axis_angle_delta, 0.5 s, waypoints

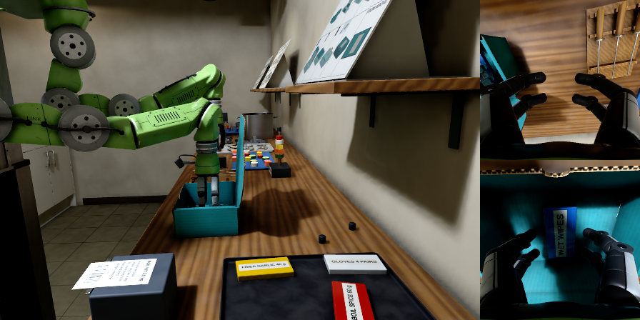R 464 90 48, 0 0 -100, -4 100 0, 72, tips 19 -44 147, 18 44 147, -18 44 147, -18 -44 146. L 467 352 155, 0 0 -100, 16 99 0, 39, tips 19 28 130, 18 -28 131, -18 -28 131, -18 27 131. Base. Camera 554 -778 361, 0 98 -21, 100 -1 -3

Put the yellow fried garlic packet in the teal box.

right position: -0.1 -7.4 7.5; rotation: -0.01 0.03 1.00 13.4; gripper: 7.2; thumb: 0.0 0.0 0.0; middle: 0.0 0.0 0.0; ring: 0.0 0.0 0.0
left position: -0.1 0.0 0.1; gripper: 4.0; thumb: 0.0 0.0 0.0; index: 0.0 0.0 0.0; middle: 0.0 0.0 0.0; ring: 0.0 0.0 0.0
base: 0.0 0.0 0.0
